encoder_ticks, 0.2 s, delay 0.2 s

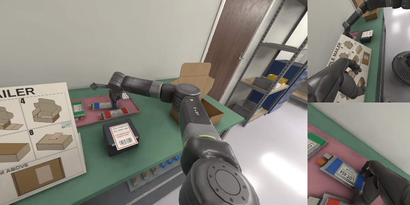R joints 99 66 -93 81 58 -65 61, 601 -504 9, 0 0 -100, 80 -60 0, 27, tips 16 18 107, 16 75 107, 6 44 69, -10 41 62, -21 39 56. L joints 116 34 -67 97 112 -92 -3, 430 76 263, -5 17 -98, -25 95 17, 41, tips 15 -19 124, 24 -75 125, 7 -75 125, -10 -40 66, -21 -39 59. Torso joints 179. Base. Head -58 28. Camera 128 -79 460, 37 -75 -55, -84 -52 14
3169,2796,993,2972,2713,1305,2737,27,16,18,107,16,75,107,6,44,69,-10,41,62,-21,39,56,3373,2432,1289,3151,3326,996,2012,41,15,-19,124,24,-75,125,7,-75,125,-10,-40,66,-21,-39,59,179,0,0,2048,1383,2371

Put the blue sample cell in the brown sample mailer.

3176,2817,1000,2983,2720,1300,2721,12,16,24,106,17,69,106,6,44,68,-10,41,61,-21,40,55,3374,2432,1289,3152,3326,996,2013,41,15,-18,124,24,-75,125,7,-75,125,-10,-40,66,-21,-39,59,179,0,0,2048,1384,2371
